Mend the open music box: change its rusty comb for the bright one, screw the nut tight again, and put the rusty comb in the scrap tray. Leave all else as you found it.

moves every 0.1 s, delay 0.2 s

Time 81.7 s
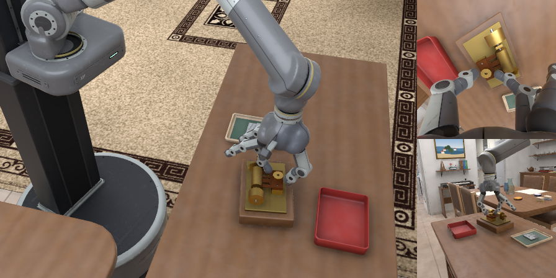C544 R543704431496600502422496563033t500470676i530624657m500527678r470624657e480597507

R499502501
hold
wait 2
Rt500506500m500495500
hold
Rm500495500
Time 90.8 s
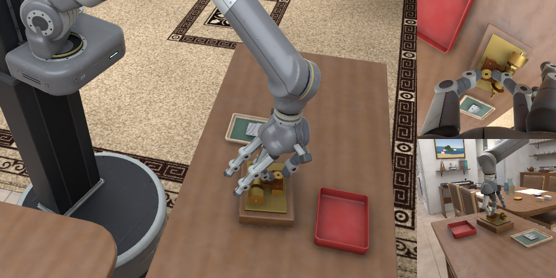C544 R543704433497600498405496468019t500478676i530615664m500520678r470617663e475591499

R499501501500487500500
R499501501499486500500
R499501501499486500500
R499501500500486500500
R499501500500488500500
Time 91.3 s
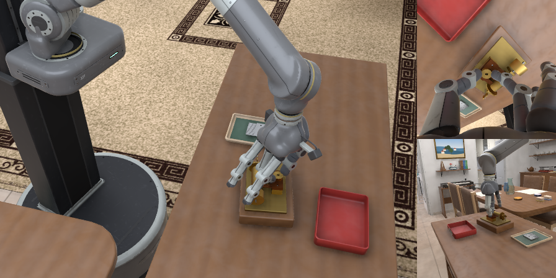C544 R543704434497600497416496446019t500478676i530615664m500520678r470617663e474590498

R499501500500491500500
R499501501500493500500
R499501501500495500500
hold
R499501501500499500500
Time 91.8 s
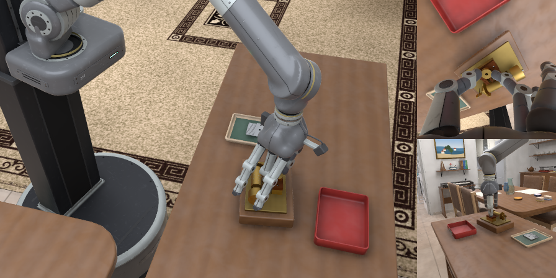C544 R542704434498600496430496429019t500478676i530615664m500520678r470617663e473589496

hold
hold
R499501501500498500500
R499501500500496500500
R499501501500493500500
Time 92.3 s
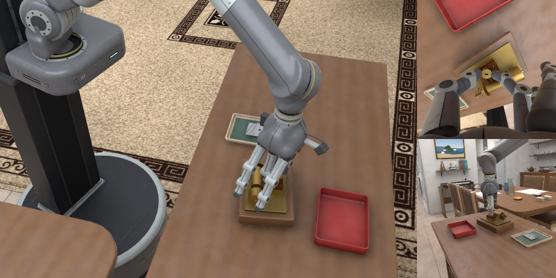C544 R542704434498600496431496428019t500478676i530615664m500520678r470617663e473589495

R499501501500490500500
R499501501500488500500
R499501501500486499500
R499501501500485499500
R499500500500485500500
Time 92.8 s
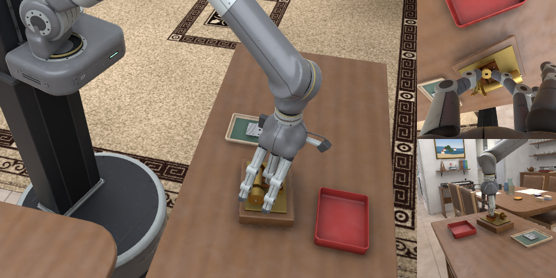C544 R542704434498600496443496418019t500478676i530615664m500520678r470617663e472589494

R499501501499485500500
R499501501499485500500
R499500501500486500500
R499500501500486500500
R499500501500485500500
